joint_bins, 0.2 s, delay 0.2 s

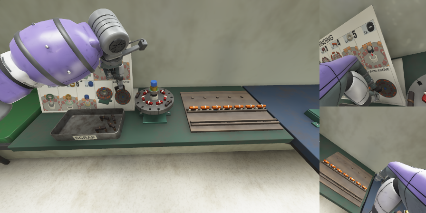R joints 28 91 57 106 95 -103 18, 391 -431 315, 0 0 -100, 100 0 0, 72, tips 15 -12 123, 15 106 124, 6 43 74, -10 40 66. L joints 121 31 -73 93 49 -103 83, 626 136 131, 1 0 -100, -86 -51 0, 0, tips 15 -36 124, 16 -56 125, 7 -45 63, -10 -44 55. Torso joints 304. Base. Head -3 41. Camera 202 -4 384, 75 -3 -66, -4 -100 0

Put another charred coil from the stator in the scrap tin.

128 128 128 128 128 128 128 190 128 128 128 128 128 128 128 128 128 128 128 128 114 157 132 156 127 128 137 0 128 128 128 128 128 128 128 128 128 128 128 128 128 128 128 128 128 128
